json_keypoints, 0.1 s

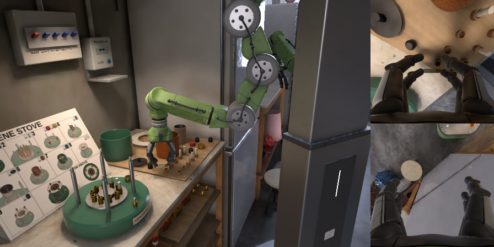R 465 -296 226, 0 0 -100, 0 100 0, 126, tips 18 -74 147, 18 74 147, -18 74 147, -18 -74 147. L 265 435 54, 0 1 -100, -29 -96 -1, 34, tips 18 25 147, 18 -25 146, -18 -26 147, -18 26 147. Base. Camera -660 726 542, 87 -37 -33, -41 -91 -4
{"right": {"points": [465.7, -295.4, 345.9, 465.4, -368.6, 226.0, 465.4, -222.5, 225.8], "thumb": [18.4, -73.8, 146.7], "index": [18.4, 73.6, 146.7], "middle": [-18.4, 73.6, 146.7], "ring": [-18.4, -73.7, 146.7]}, "left": {"points": [265.2, 433.8, 174.0, 256.8, 408.7, 53.9, 272.4, 460.5, 54.2], "thumb": [18.3, 25.1, 146.9], "index": [18.4, -25.0, 146.4], "middle": [-18.4, -26.2, 147.0], "ring": [-18.4, 26.5, 146.9]}, "base": [0.0, 0.0, 0.000]}

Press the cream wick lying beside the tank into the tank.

{"left": {"points": [268.9, 422.9, 168.4, 262.7, 396.2, 48.5, 276.0, 448.8, 48.4], "thumb": [18.3, 24.6, 147.0], "index": [18.4, -24.6, 146.2], "middle": [-18.4, -11.8, 143.0], "ring": [-18.4, 12.0, 142.9]}, "base": [0.0, 0.2, 0.000]}
